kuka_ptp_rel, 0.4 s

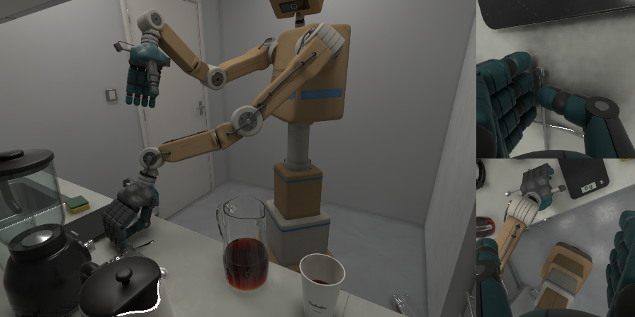R joints 72 -5 67 27 -115 107, 638 85 442, 15 33 -93, 38 -89 -26, 156, tips 0 -96 181, 43 93 184, 14 93 184, -14 93 184, -43 93 184. L joints 46 9 34 -6 -56 50, 735 301 18, 40 22 -89, -69 -57 -45, 5, tips 0 -10 166, 43 -42 183, 14 -42 183, -14 -42 183, -43 -42 183. Torso joints 718. Camera 515 1084 527, -19 -92 -33, -98 21 -4

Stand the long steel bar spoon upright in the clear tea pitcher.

L: PTP_REL {A1 -0.49, A2 -0.05, A3 1.00, A4 -0.05, A5 -0.51, A6 -0.07}
L: GRIP(5.3)
